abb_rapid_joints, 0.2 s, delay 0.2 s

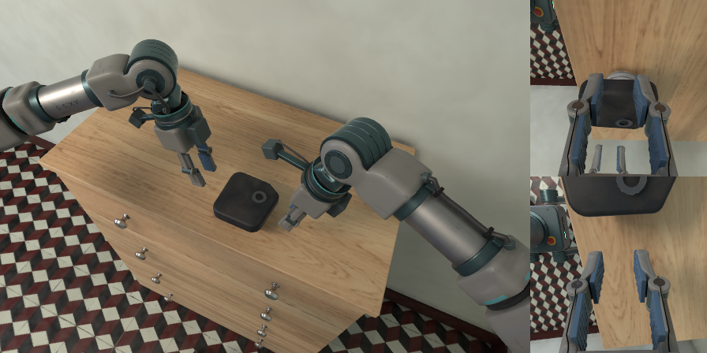R joints 83 21 -81 96 87 -82 -15, 469 27 103, 0 26 -97, 100 -1 0, 30. L joints 62 53 -54 110 -94 94 -33, 459 219 103, 3 -28 -96, 99 10 0, 29. Torso joints 444. Base. Camera 175 -52 614, 53 26 -80, 51 -86 6
T_ROB_R: MoveAbsJ [82.6,20.8,-81.1,96.2,87.3,-82.3,-15.2], vmax, fine, tool0;
T_ROB_R: g_MoveTo 29.6;
T_ROB_L: MoveAbsJ [61.5,52.9,-53.7,110.1,-93.6,93.5,-32.7], vmax, fine, tool0;
T_ROB_L: g_MoveTo 29.5;
Set_torso [444.2];
Set_base [0.0,0.0,0.0];

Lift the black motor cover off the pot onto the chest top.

T_ROB_R: MoveAbsJ [81.8,20.2,-81.6,95.5,86.4,-81.6,-15.3], vmax, fine, tool0;
T_ROB_L: MoveAbsJ [60.7,52.5,-54.2,109.9,-94.5,92.6,-32.9], vmax, fine, tool0;
Set_base [0.0,-0.1,0.0];
